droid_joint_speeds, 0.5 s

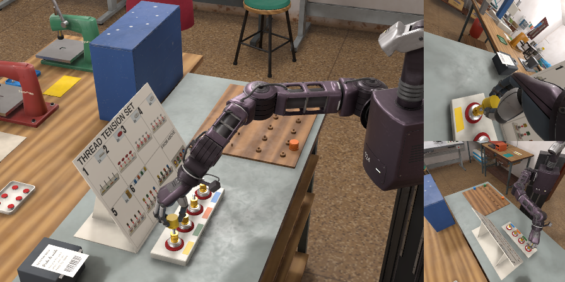R joints 94 12 -97 62 68 -61 52, 665 4 111, 0 0 -100, 99 11 0, 22, tips 13 22 104, 18 56 105, 3 58 106, -11 51 103, -23 52 91. Torso joints 609. Base. Camera 834 1130 1127, -19 -80 -57, -97 25 -2

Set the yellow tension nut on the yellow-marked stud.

[-0.04, 0.02, -0.01, 0.02, -0.04, 0.03, 0.03, 0.91, 0.002, 0.000, 0.003, 0.001, -0.002, 0.002, 0.000, 0.000, 0.000, 0.000, 0.000, 0.000, 0.000, 0.000, 0.000, 0.000, 0.000, 0.000, 0.000]
